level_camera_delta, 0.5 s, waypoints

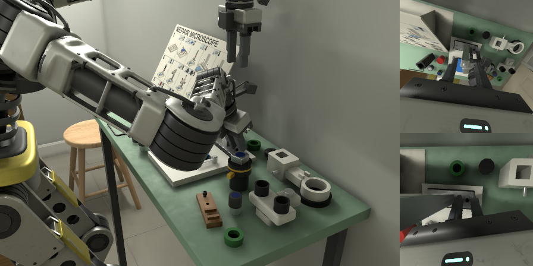R 92 441 816, 32 89 31, 69 0 -73, 18. L 88 234 864, 0 100 0, 48 0 -88, 40. Base. Camera 484, 0 44 90, 100 1 0

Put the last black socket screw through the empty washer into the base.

R489480491501497500500 B500500500
